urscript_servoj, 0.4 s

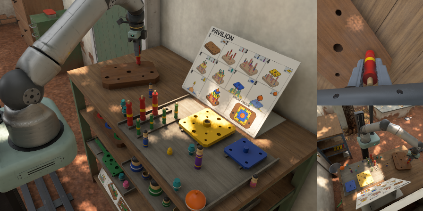R joints -16 55 28 67 -25 64 -84, 607 334 961, 1 0 -100, 78 62 0, 21. Torso joints 572. Base. Camera -2 -743 1533, 46 67 -59, 83 -56 0
servoj([-0.2823, 0.9617, 0.4811, 1.1638, -0.4426, 1.1118, -1.4674])
rq_move(207)
set_torso([0.572])
set_base([0.000, 0.000, 0.0000])

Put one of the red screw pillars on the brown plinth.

servoj([-0.3571, 0.9332, 0.3314, 1.1737, -0.3066, 1.0819, -0.8320])
rq_move(255)
